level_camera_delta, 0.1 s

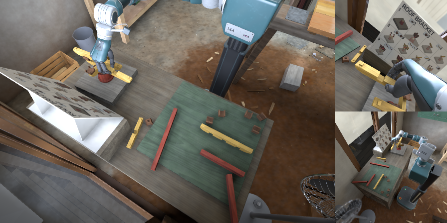R -268 636 558, 4 100 -2, -46 0 -89, 15, tips 15 31 124, 24 61 125, 6 60 125, -10 42 56, -22 42 51. Base. Camera 1707, 0 88 47, 100 0 0

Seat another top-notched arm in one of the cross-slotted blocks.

R445491522500499500486t501517495i499493498m500492497r500500500l501499501 B500500500
